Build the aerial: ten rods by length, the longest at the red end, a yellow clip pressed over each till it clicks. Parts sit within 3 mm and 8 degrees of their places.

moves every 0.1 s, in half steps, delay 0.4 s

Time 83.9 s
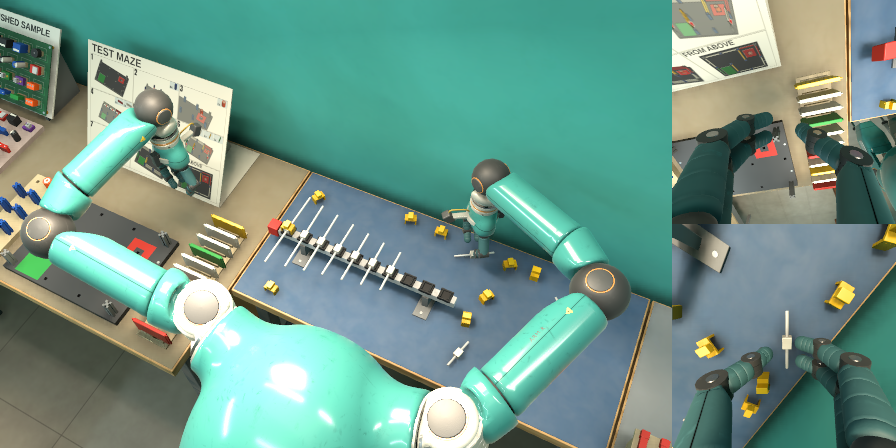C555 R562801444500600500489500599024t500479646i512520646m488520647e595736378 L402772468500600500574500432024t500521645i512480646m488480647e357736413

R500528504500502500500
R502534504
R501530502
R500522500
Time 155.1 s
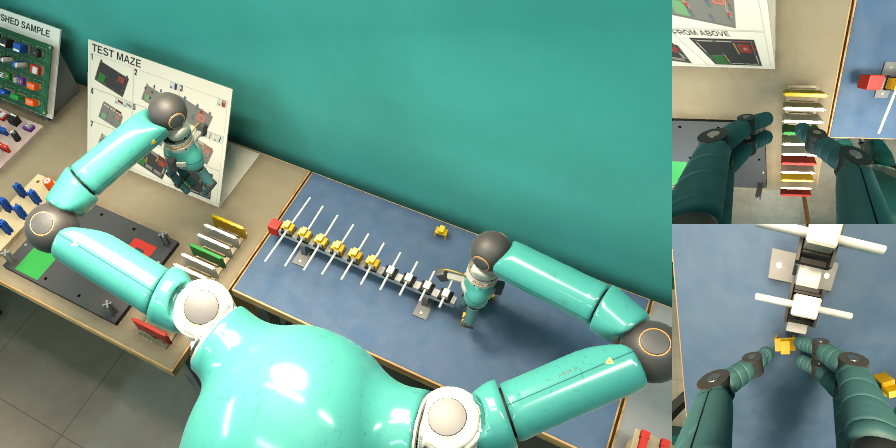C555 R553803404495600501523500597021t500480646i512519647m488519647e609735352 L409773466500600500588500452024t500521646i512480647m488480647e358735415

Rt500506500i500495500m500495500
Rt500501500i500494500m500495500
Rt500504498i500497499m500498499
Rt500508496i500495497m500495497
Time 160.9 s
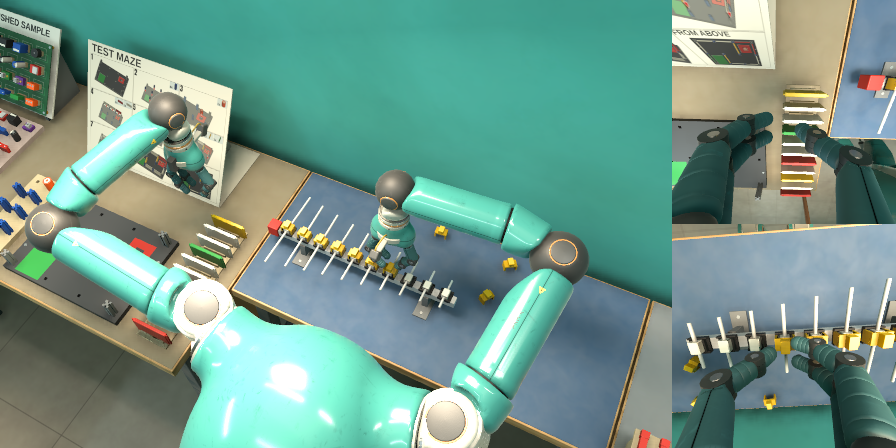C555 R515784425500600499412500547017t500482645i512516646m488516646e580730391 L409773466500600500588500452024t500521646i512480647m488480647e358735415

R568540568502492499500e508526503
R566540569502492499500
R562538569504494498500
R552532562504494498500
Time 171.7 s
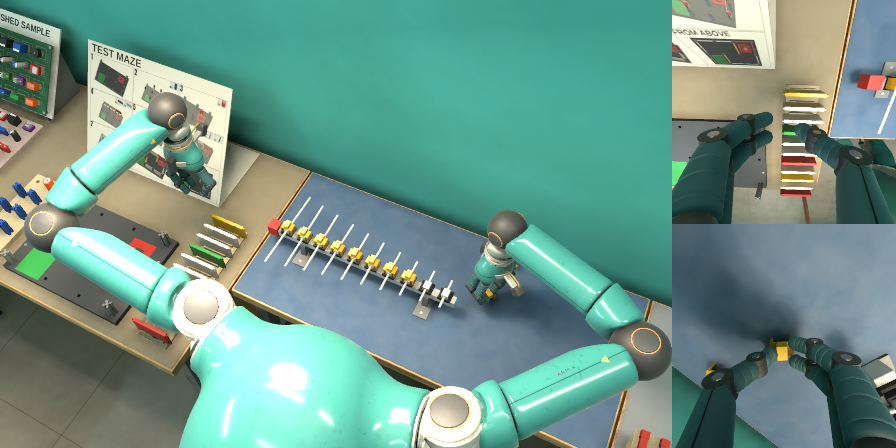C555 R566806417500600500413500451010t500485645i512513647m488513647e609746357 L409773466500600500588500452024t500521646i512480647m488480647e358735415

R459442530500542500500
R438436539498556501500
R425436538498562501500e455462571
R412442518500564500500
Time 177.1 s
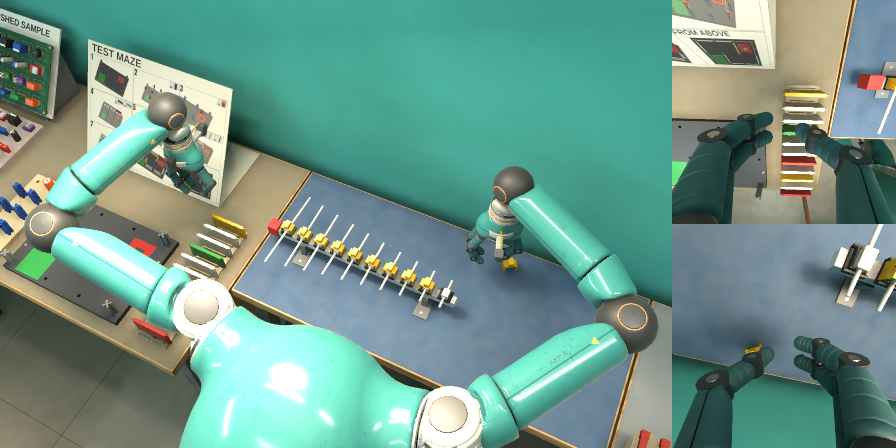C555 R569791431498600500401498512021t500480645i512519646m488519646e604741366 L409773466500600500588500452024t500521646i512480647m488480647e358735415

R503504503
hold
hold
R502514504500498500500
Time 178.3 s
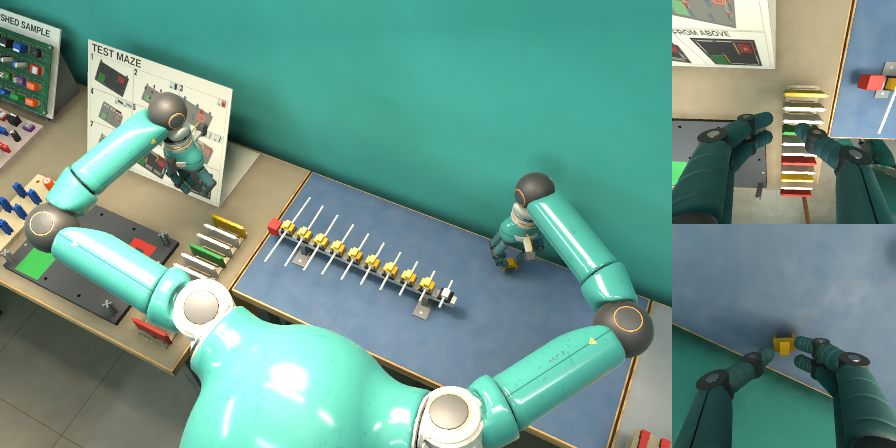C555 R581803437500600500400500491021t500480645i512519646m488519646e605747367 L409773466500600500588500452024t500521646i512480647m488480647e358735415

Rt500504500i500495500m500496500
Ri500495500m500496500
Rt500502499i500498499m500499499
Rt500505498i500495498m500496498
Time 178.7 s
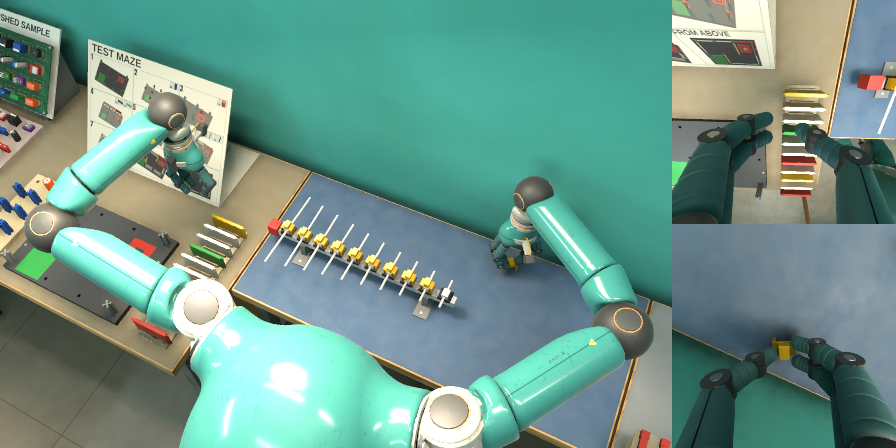C555 R581805437500600500400500491013t500484645i512515646m488515646e605748366 L409773466500600500588500452024t500521646i512480647m488480647e358735415

Rt500509496i500492496m500493497
R500498500t500509496m500492497
R497484497500502500500
R488466492500504500500
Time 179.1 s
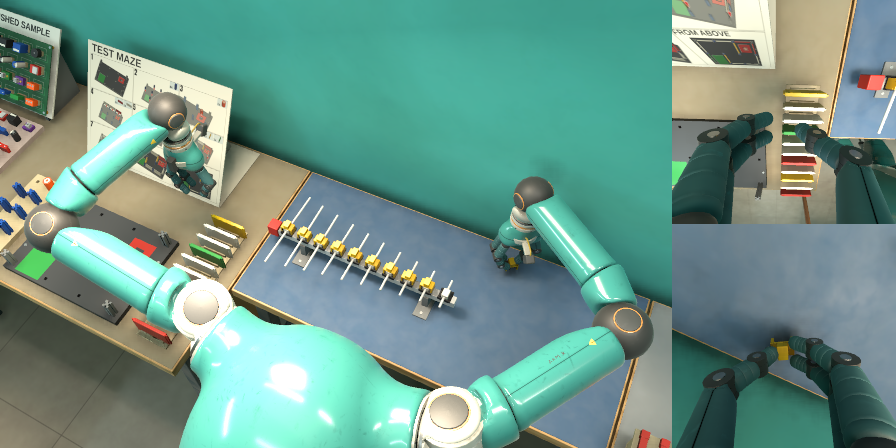C555 R581805437500600500400500491011t500485645i512513647m488514647e605748366 L409773466500600500588500452024t500521646i512480647m488480647e358735415

R469448479500514500500
R445440466500524500500e500466489
R424438453498530501500e499460487
R409442444498536501500
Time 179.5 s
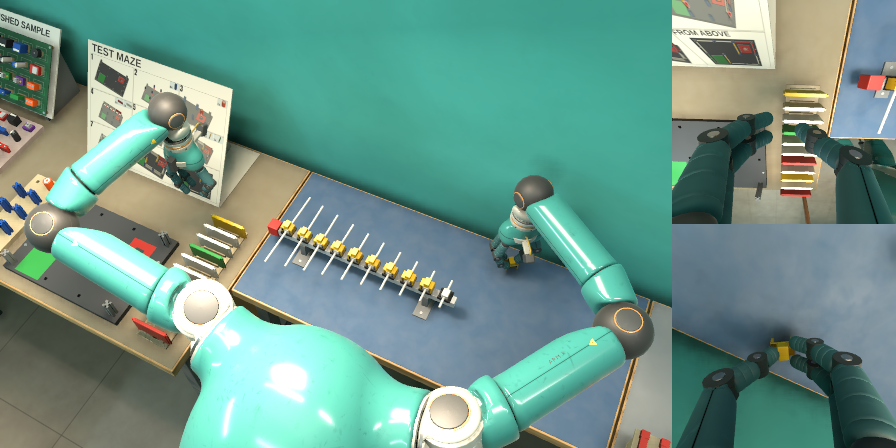C555 R580803436500600500400500492010t500486645i512514647m488514646e605747366 L409773466500600500588500452024t500521646i512480647m488480647e358735415

R401450437498538501500
R400456438499536503500
R410470442499536503500
R426482452498534501500e483474516
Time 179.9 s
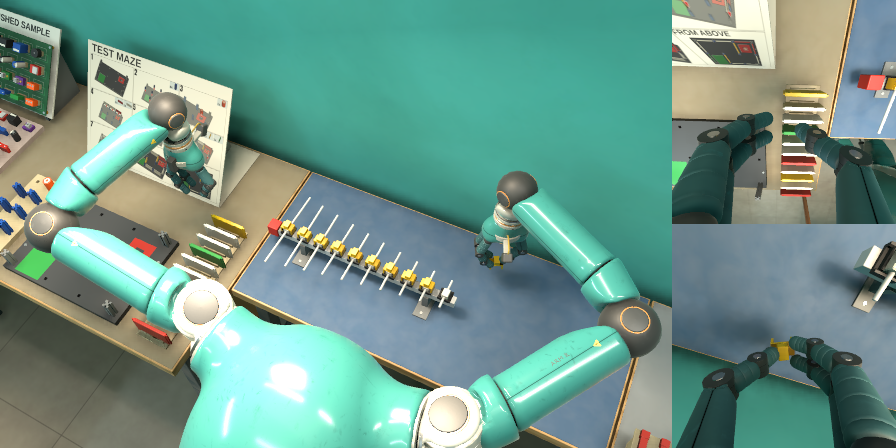C555 R567791428500600501401500510010t500486645i512514647m488514646e605741364 L409773466500600500588500452024t500521646i512480647m488480647e358735415

R446494467498524501500e489484514
R467504480498514501500e493492510
R485506491
R495502498
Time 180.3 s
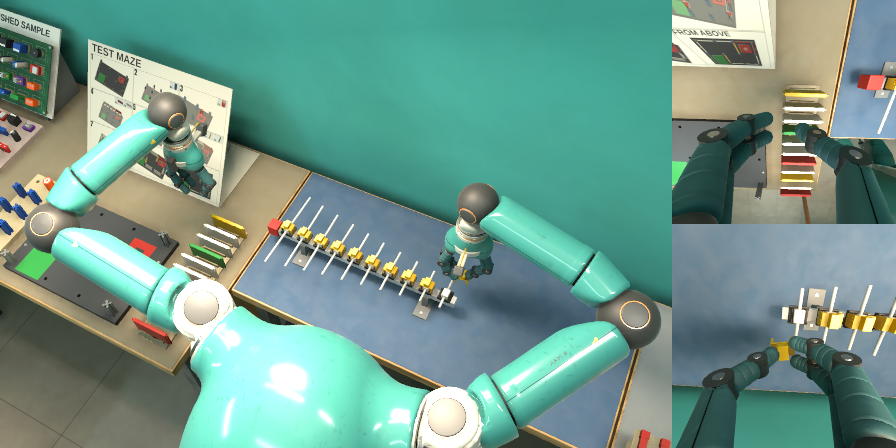C555 R548783415501600501407500537010t500486645i512514647m488514646e603735365 L409773466500600500588500452024t500521646i512480647m488480647e358735415

R500502500499500503500
hold
R500502500
R499508498500504500500
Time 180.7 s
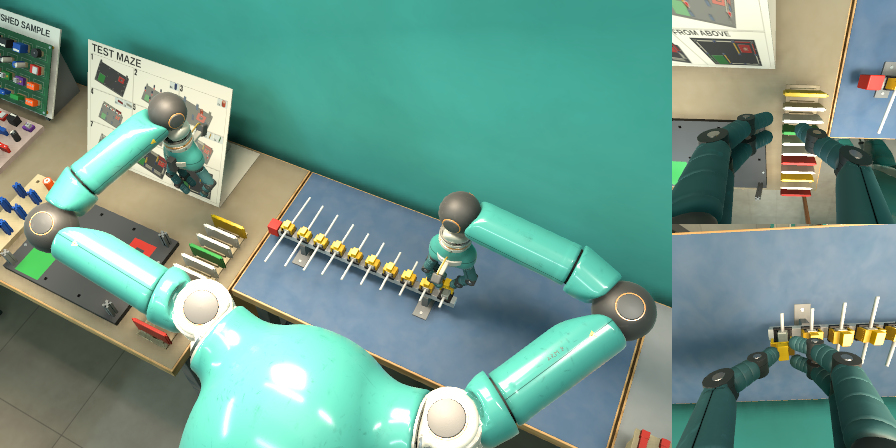C555 R542783411501600500411501545010t500486645i512514647m488514646e601732367 L409773466500600500588500452024t500521646i512480647m488480647e358735415

R498518496500508500500
R498520496
R499518498
R500516500
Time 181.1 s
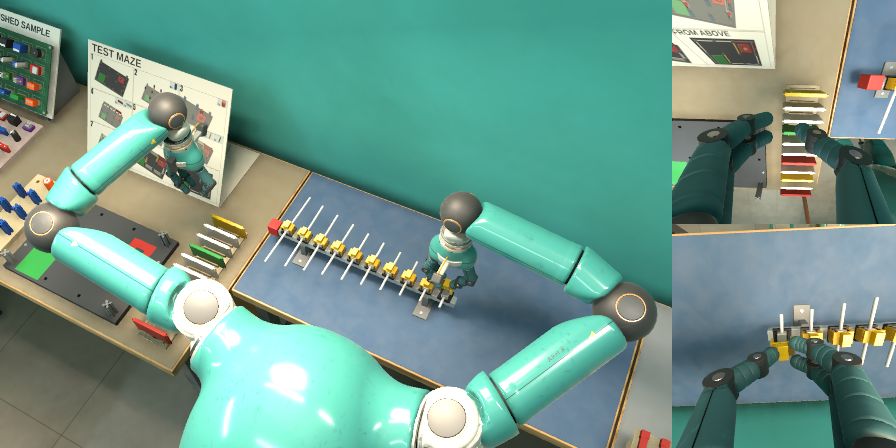C555 R542784411500600500411500546010t500486645i512514647m488514646e601732367 L409773466500600500588500452024t500521646i512480647m488480647e358735415

R500516500
R500518500
R500520500
R499524498t500509497
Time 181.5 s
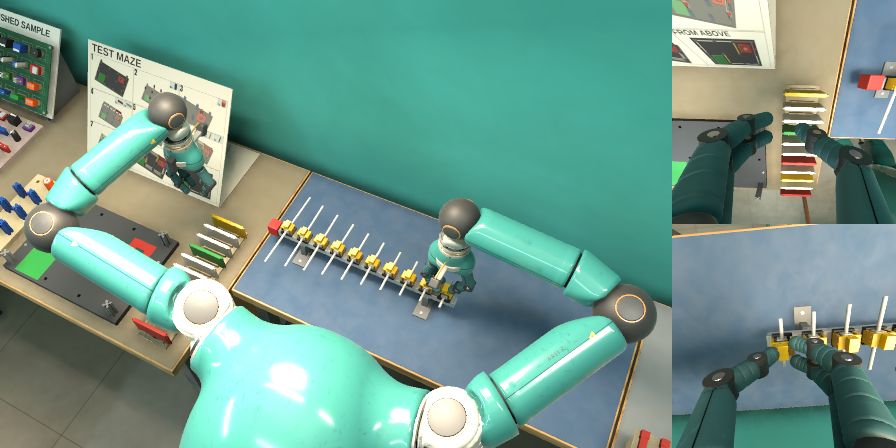C555 R541788411500600500413500549010t500486645i512514647m488514646e602734367 L409773466500600500588500452024t500521646i512480647m488480647e358735415

R500528500
R499530498
R499528498
R499520498
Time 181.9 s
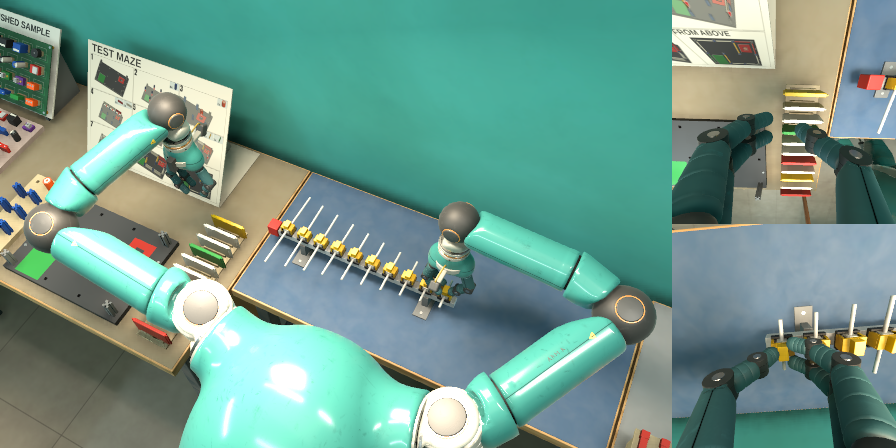C555 R542790411500600501413500549007t500486644i512511645m488511645e602735367 L409773466500600500588500452024t500521646i512480647m488480647e358735415

R499510498
R499500498
R499492498
hold
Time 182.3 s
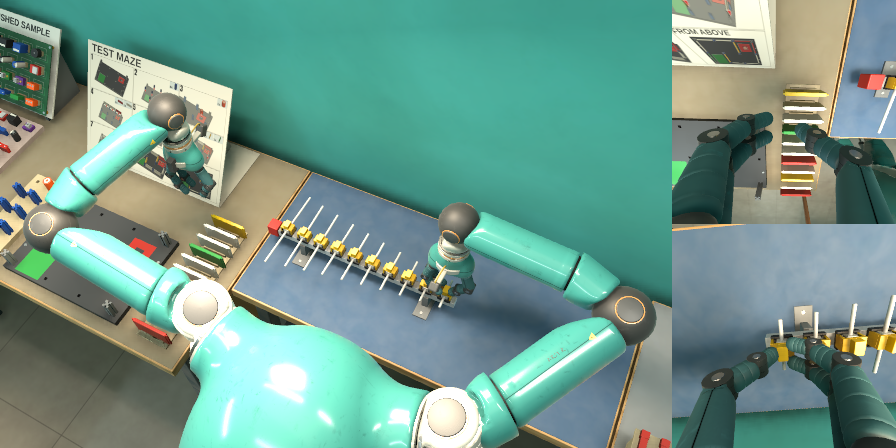C555 R542790411500600501413500549007t500486644i512510645m488511645e602736367 L409773466500600500588500452024t500521646i512480647m488480647e358735415

R497494499i500493498m500493498
hold
hold
R498498501t500507497i500494498m500495498
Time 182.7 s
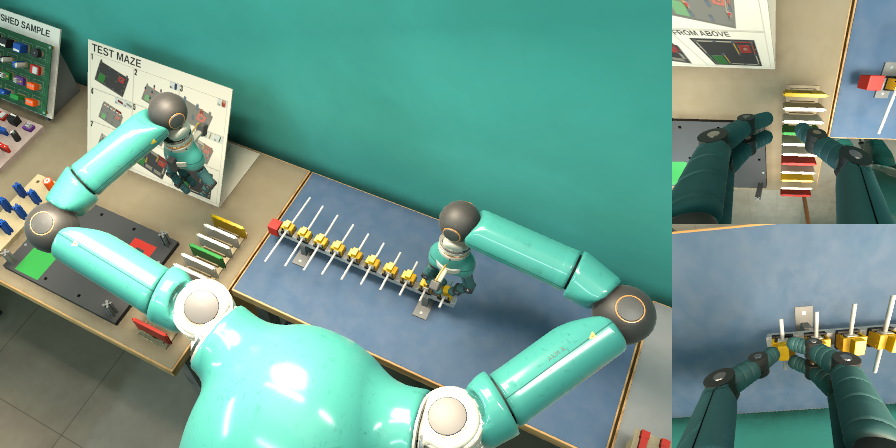C555 R542789411500600500413500549007t500487645i512511646m488512646e602735367 L409773466500600500588500452024t500521646i512480647m488480647e358735415

Rt500503499i500498499m500498499
Rt500499500i500501500m500501500
R499494498t500498500i500503500m500503500
R499476498t500498500i500504500m500504500
R499460498t500501500i500501500m500501500
R497450493t500495500i500506500m500506500e491470495
R492444482t500487500i500514501m500514501e493466490
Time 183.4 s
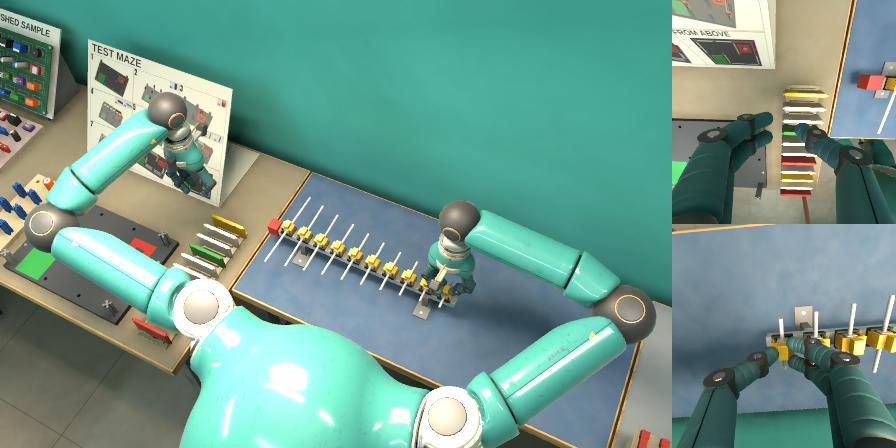C555 R542789411500600500413500549008t500485645i512511646m488511646e602735368 L409773466500600500588500452024t500521646i512480647m488480647e358735415

R478434457t500482500i500519501m500518501e493462485
R467428436e492456482
R468430440m500508500
R478438455
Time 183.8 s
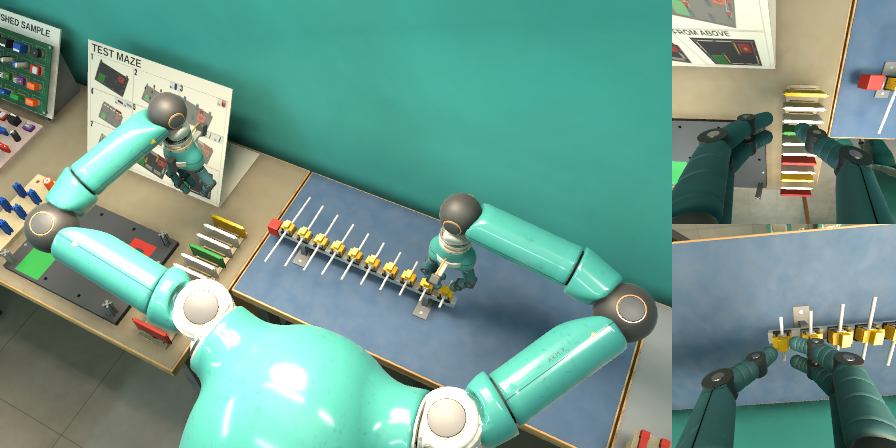C555 R541782410500600500413500548013t500484645i512514646m488515646e601732367 L409773466500600500588500452024t500521646i512480647m488480647e358735415

R486458473
R492478486
R498492495
hold
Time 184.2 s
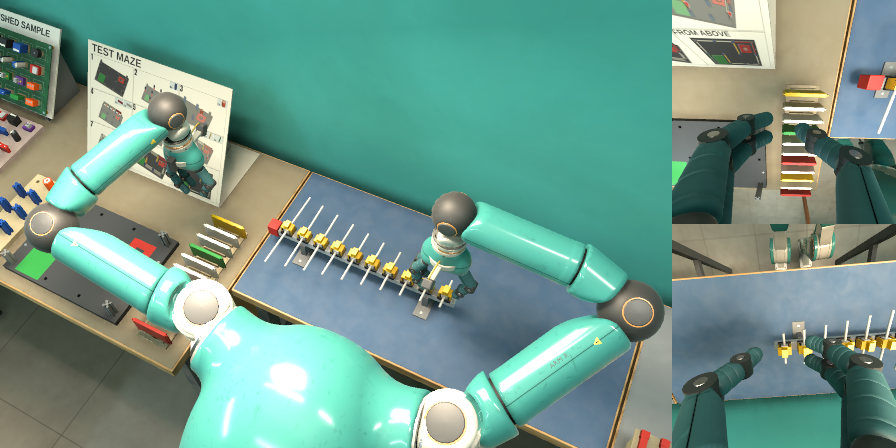C555 R536767399500600501413500549047t500467646i512532647m488531647e600723363 L409773466500600500588500452024t500521646i512480647m488480647e358735415

hold
hold
hold
hold
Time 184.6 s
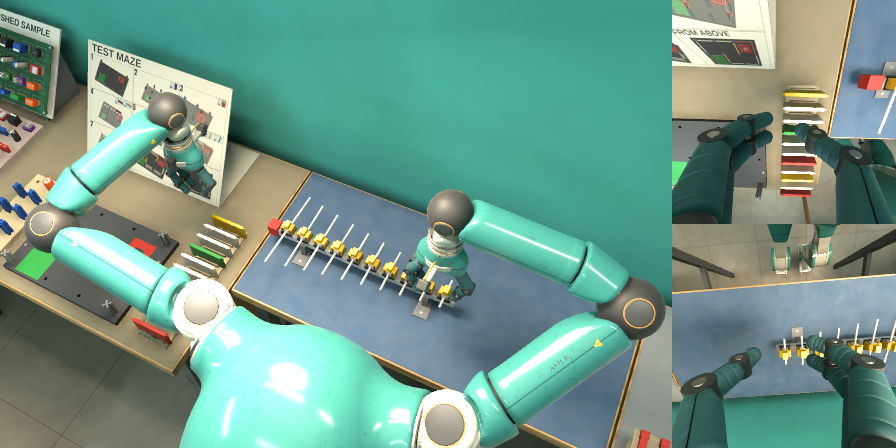C555 R534761395500600500413500549049t500466646i512533647m488533647e598720362 L409773466500600500588500452024t500521646i512480647m488480647e358735415

hold
hold
hold
hold
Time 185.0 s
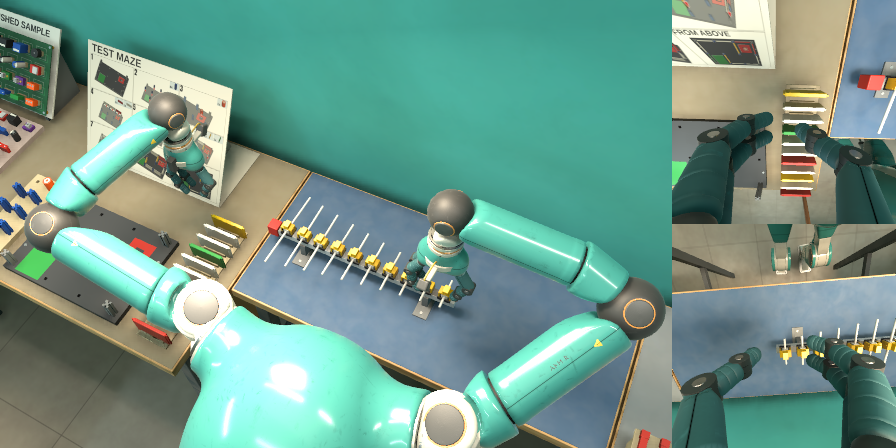C555 R534761395500600500413500549049t500466646i512533647m488533647e598720362 L409773466500600500588500452024t500521646i512480647m488480647e358735415

hold
hold
hold
hold
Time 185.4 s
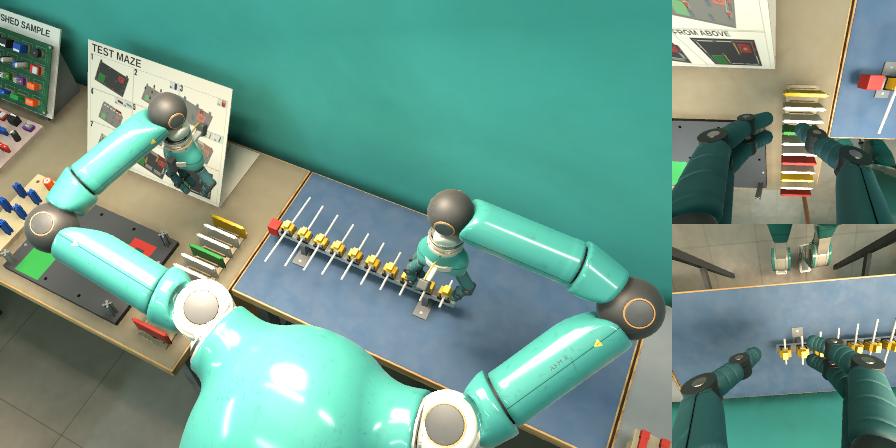C555 R534761395500600500413500549049t500466646i512533647m488533647e598720362 L409773466500600500588500452024t500521646i512480647m488480647e358735415

done
